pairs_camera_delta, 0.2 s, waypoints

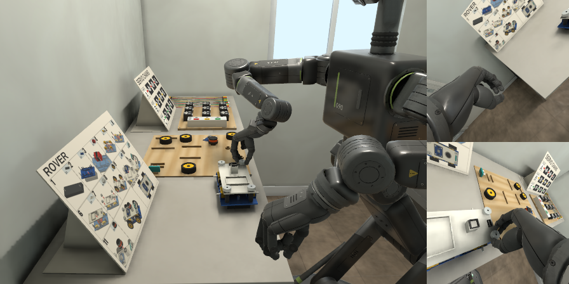R 101 62 1092, 0 93 38, -77 -24 59, 16, tips 15 31 124, 23 63 125, 6 62 125, -10 43 56, -22 41 51. L 124 198 576, 0 93 38, 97 8 -22, 5, tips 15 -37 124, 24 -56 125, 6 -57 125, -10 -40 66, -22 -39 60. Base. Camera 551, 0 -93 -38

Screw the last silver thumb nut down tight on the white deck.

R: position x=+0 y=+0 z=+1 rotation rx=+0.3 ry=-0.1 rz=-0.2 grip=-14 thumb thumb_x=+1 thumb_y=+6 thumb_z=-1 index index_x=+0 index_y=-3 index_z=-1 middle middle_x=+0 middle_y=-4 middle_z=-2 ring ring_x=+0 ring_y=+0 ring_z=+0 little little_x=+0 little_y=+0 little_z=+0 | L: position x=+0 y=+0 z=+0 rotation rx=-0.1 ry=+0.0 rz=+0.0 grip=+1 thumb thumb_x=+0 thumb_y=+1 thumb_z=+0 index index_x=+0 index_y=+0 index_z=+0 middle middle_x=-1 middle_y=+1 middle_z=+0 ring ring_x=+0 ring_y=+0 ring_z=+0 little little_x=+0 little_y=+0 little_z=+0 | base forward=+0 left=+0 turn_left=+0.0
